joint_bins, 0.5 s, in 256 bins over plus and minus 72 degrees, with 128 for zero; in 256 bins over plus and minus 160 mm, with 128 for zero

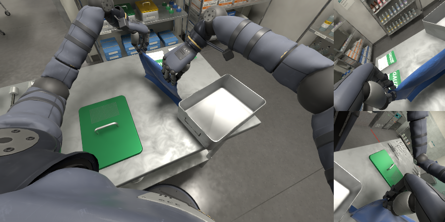R joints 88 -3 -88 57 -53 80 85, 489 152 149, 7 20 -98, -84 53 5, 0, tips 15 38 125, 22 50 126, 4 49 127, -13 47 121, -28 49 109. L joints 48 47 -21 89 68 -83 -15, 604 334 157, 2 -1 -100, -84 54 -3, 0, tips 15 -33 124, 22 -46 124, 4 -45 124, -12 -47 122, -28 -49 109. Torso joints 741. Camera 116 27 540, 51 21 -83, 38 -93 0

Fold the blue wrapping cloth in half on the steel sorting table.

126 122 127 130 127 130 123 0 128 128 128 128 128 128 128 128 128 128 128 128 128 128 128 100 146 144 151 131 136 144 0 128 128 128 128 128 128 128 128 128 128 128 128 128 128 128 128
